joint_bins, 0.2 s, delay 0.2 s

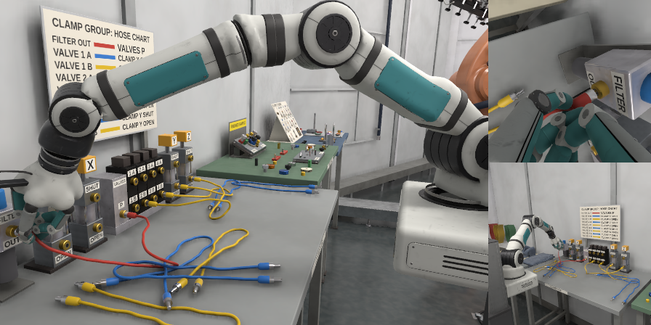R joints -35 52 61 -19 44 111, 747 407 127, 48 5 -88, 38 -91 16, 15, tips 0 -8 145, -20 7 93, 16 22 147, -7 9 148, 12 4 124. Torso joints 670. Base. Camera 160 806 393, 40 -89 -22, -91 -41 1

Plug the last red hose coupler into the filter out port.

128 128 127 128 128 127 14 128 129 127 128 128 128 128 128 128 131 124 124 128 128 128 128 128 128 128
